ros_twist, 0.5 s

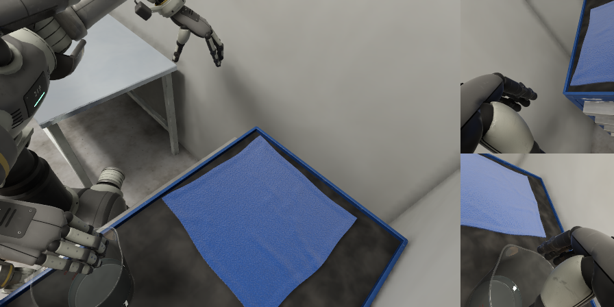R 417 -318 183, 0 0 -100, 100 0 0, 81, tips 13 -10 103, 18 89 104, 3 90 105, -11 90 102, -24 88 86. L 557 116 201, 0 0 -100, -100 0 0, 81, tips 13 10 103, 18 -89 104, 3 -90 105, -11 -90 102, -24 -88 86. Camera 613 -451 562, 6 63 -78, 100 1 8

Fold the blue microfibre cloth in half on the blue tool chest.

right_twist: {linear: {x: 0.050, y: 0.046, z: 0.004}, angular: {x: 0.00, y: 0.00, z: -0.21}}
right_gripper: {position: 0.069}
right_thumb: {thumb_x: 0.000, thumb_y: 0.021, thumb_z: 0.002}
right_index: {index_x: 0.000, index_y: -0.021, index_z: 0.002}
right_middle: {middle_x: 0.000, middle_y: -0.021, middle_z: 0.000}
right_ring: {ring_x: 0.000, ring_y: -0.022, ring_z: 0.000}
right_little: {little_x: 0.000, little_y: -0.015, little_z: 0.009}
left_twist: {linear: {x: 0.070, y: -0.031, z: -0.017}, angular: {x: 0.00, y: 0.00, z: -0.22}}
left_gripper: {position: 0.069}
left_thumb: {thumb_x: 0.000, thumb_y: -0.021, thumb_z: 0.002}
left_index: {index_x: 0.000, index_y: 0.021, index_z: 0.002}
left_middle: {middle_x: 0.000, middle_y: 0.021, middle_z: 0.000}
left_ring: {ring_x: 0.000, ring_y: 0.022, ring_z: 0.000}
left_little: {little_x: 0.000, little_y: 0.016, little_z: 0.009}
